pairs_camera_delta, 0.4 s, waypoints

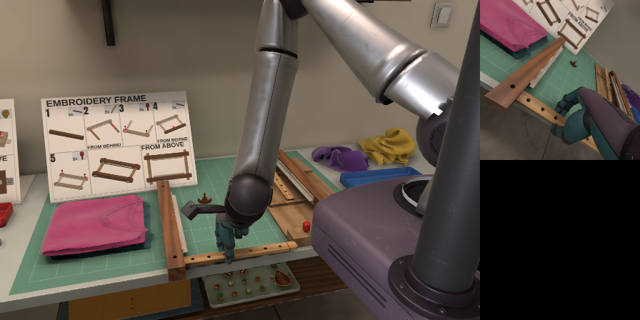R -29 205 811, -2 92 39, -24 -38 89, 19, tips 15 29 124, 23 63 125, 6 63 125, -10 43 56, -22 42 51. Base. Camera 538, 2 -92 -40

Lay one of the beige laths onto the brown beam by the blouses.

position x=-7 y=+0 z=-1 rotation rx=+0.0 ry=+0.4 rz=+0.1 grip=-15 thumb thumb_x=+2 thumb_y=+22 thumb_z=-7 index index_x=-2 index_y=-11 index_z=-4 middle middle_x=+0 middle_y=-10 middle_z=-4 ring ring_x=+0 ring_y=+0 ring_z=+0 little little_x=+0 little_y=+0 little_z=+0 | base forward=+0 left=+0 turn_left=+0.0
